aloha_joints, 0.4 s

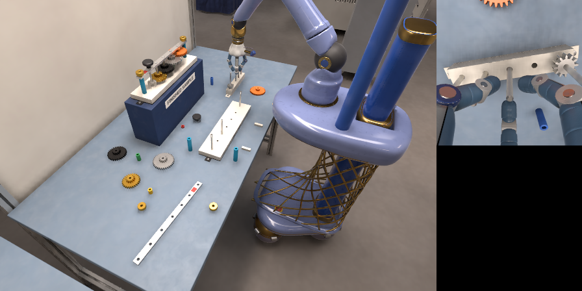R joints 11 42 -14 100 14 40 -85, 507 -176 99, -1 0 -100, 61 80 0, 24, tips 0 -20 147, 17 10 147, -17 10 147. Torso joints 589. Base. Camera 14 1005 822, 32 -62 -71, -89 -45 0
[0.194, 0.734, -0.242, 1.738, 0.248, 0.706, -1.486, 0.17, 0.000, -0.020, 0.147, 0.017, 0.010, 0.147, -0.017, 0.010, 0.147, 0.589, 0.000, 0.000, 0.000]

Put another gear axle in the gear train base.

[0.204, 0.774, -0.226, 1.736, 0.257, 0.663, -1.492, 0.17, 0.000, -0.020, 0.147, 0.017, 0.010, 0.147, -0.018, 0.010, 0.147, 0.589, 0.000, 0.000, 0.000]
